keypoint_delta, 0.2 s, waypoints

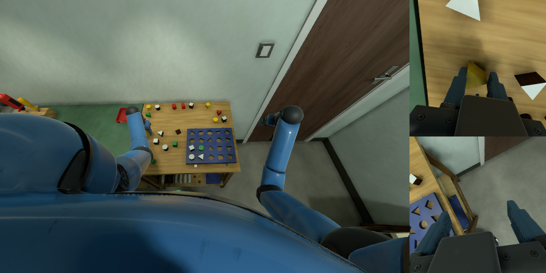R 349 607 416, 11 90 42, 97 0 -26, 94. L -404 826 501, 0 100 0, 100 0 1, 36. Base. Camera 1636, 0 87 50, 100 0 0

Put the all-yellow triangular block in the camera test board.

R500500500 L501500500462501499534501500 B500500500
